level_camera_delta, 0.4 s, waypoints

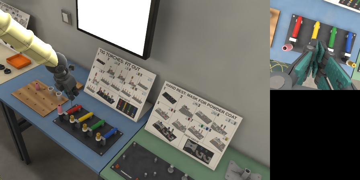R -224 779 851, 18 95 25, 82 0 -58, 2. Base. Camera 1026, 6 64 76, 100 -10 0

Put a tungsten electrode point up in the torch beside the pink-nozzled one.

R495501490500500500498 B500500500
